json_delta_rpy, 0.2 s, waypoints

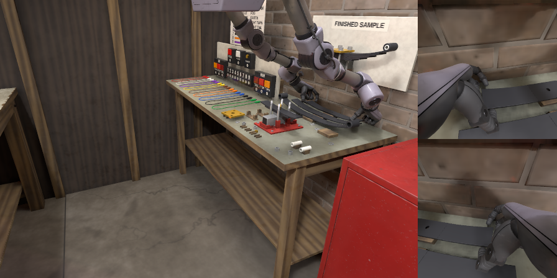R 612 -173 886, 2 54 -84, 99 -14 -7, 33, tips 16 13 112, 24 80 113, 5 43 73, -11 40 65, -27 37 59. L 621 140 886, -1 -55 -84, -99 -10 7, 34, tips 16 -12 112, 24 -80 113, 5 -43 73, -11 -41 64, -27 -37 58. Base. Camera -534 -977 1353, 39 82 -41, 90 -43 -1

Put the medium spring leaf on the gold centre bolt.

{"right": {"position": {"x": 3.2, "y": 0.9, "z": -1.9}, "rotation": {"roll": -2.3, "pitch": 0.5, "yaw": 0.0}, "thumb": {"thumb_x": -0.6, "thumb_y": -0.1, "thumb_z": 0.0}, "index": {"index_x": 0.5, "index_y": 0.1, "index_z": 0.0}, "middle": {"middle_x": 0.0, "middle_y": 0.5, "middle_z": 1.2}, "ring": {"ring_x": -0.1, "ring_y": 0.0, "ring_z": 0.7}, "little": {"little_x": -0.3, "little_y": 0.0, "little_z": 0.5}}, "left": {"position": {"x": 1.6, "y": -0.8, "z": -2.4}, "rotation": {"roll": 2.5, "pitch": 0.3, "yaw": 0.3}, "thumb": {"thumb_x": -0.1, "thumb_y": 0.0, "thumb_z": 0.0}, "index": {"index_x": -0.6, "index_y": -0.4, "index_z": 0.9}, "middle": {"middle_x": 0.0, "middle_y": -0.5, "middle_z": 1.2}, "ring": {"ring_x": 0.0, "ring_y": 0.8, "ring_z": 1.7}, "little": {"little_x": 0.4, "little_y": -0.1, "little_z": 0.1}}, "base": {"forward": 0.1, "left": -0.1, "turn_left": -0.1}}
